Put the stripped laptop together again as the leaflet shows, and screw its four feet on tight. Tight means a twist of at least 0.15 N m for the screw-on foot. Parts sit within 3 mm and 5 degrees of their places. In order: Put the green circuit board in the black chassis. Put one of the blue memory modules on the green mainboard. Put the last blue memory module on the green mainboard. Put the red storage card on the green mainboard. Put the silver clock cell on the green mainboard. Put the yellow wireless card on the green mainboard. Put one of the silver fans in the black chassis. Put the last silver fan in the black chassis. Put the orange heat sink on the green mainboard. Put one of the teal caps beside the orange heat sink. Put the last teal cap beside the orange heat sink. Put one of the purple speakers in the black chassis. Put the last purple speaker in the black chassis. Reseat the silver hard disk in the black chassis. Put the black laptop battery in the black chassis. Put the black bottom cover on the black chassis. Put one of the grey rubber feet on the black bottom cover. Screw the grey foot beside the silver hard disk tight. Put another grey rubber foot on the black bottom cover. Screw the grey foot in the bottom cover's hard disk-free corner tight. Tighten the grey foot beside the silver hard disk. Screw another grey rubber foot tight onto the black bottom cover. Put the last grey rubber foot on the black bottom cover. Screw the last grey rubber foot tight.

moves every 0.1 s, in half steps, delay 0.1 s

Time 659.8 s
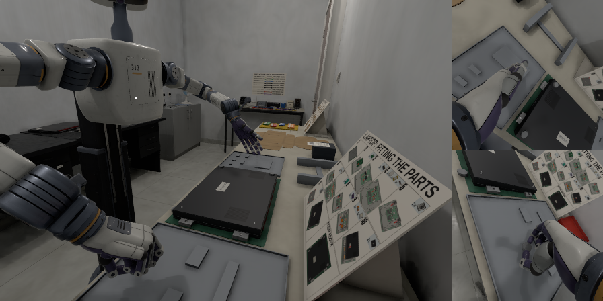C517 R458587333502600501594498535009t518530606i518563608m507545562r489543556l478542551e365497329 L525568489500550414430438464029t556396574i527357597m504346602r482355597l460377585e464514591

R559480542500494500500
R571496547500494500500e556526487
R577498545500494500500
R580500544500494500500
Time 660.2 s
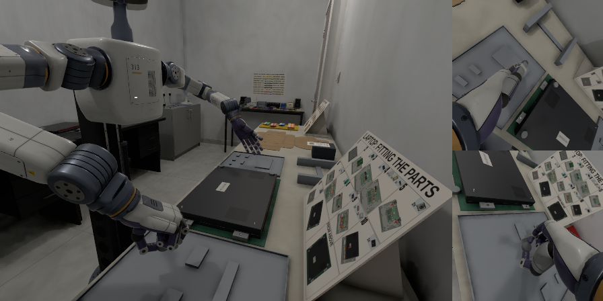C517 R472584342502600501592498539009t518530606i518563608m507545562r489543556l478542551e375502327 L525568489500550414430438464029t556396574i527357597m504346602r482355597l460377585e464514591

R579500549500494500500
R579498549500494500500e575522495
R575500545498494499500
R577500545498494499500
